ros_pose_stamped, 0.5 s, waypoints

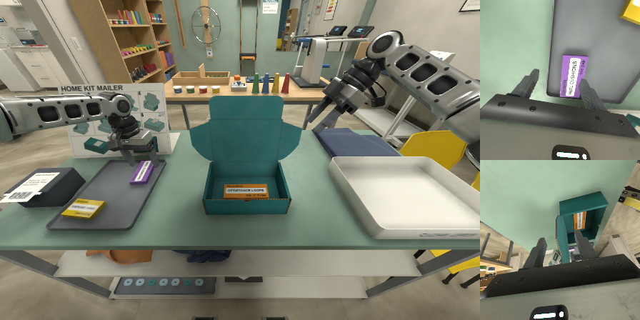R 563 -224 225, 0 52 -86, -100 0 0, 55. L 550 339 77, 0 0 -100, 8 100 0, 78. Base. Head 0 40. Camera 125 0 449, 77 0 -64, 0 -100 0
right_pose: {position: {x: 0.5631, y: -0.2242, z: 0.2250}, orientation: {x: -0.683, y: 0.680, z: 0.188, w: 0.191}}
right_gripper: {position: 0.0550}
left_pose: {position: {x: 0.5505, y: 0.3387, z: 0.0772}, orientation: {x: -0.039, y: -0.999, z: 0.001, w: 0.002}}
left_gripper: {position: 0.0780}
base: {forward: 0.0000, left: 0.0000, turn_left: 0.000}
head: {pan: 0.000, tilt: 0.699}

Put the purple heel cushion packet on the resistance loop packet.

right_pose: {position: {x: 0.5629, y: -0.2245, z: 0.2250}, orientation: {x: -0.683, y: 0.679, z: 0.189, w: 0.190}}
left_pose: {position: {x: 0.5740, y: 0.3707, z: 0.0654}, orientation: {x: 0.048, y: -0.999, z: 0.000, w: -0.002}}
base: {forward: 0.0000, left: -0.0001, turn_left: 0.000}
head: {pan: -0.001, tilt: 0.699}
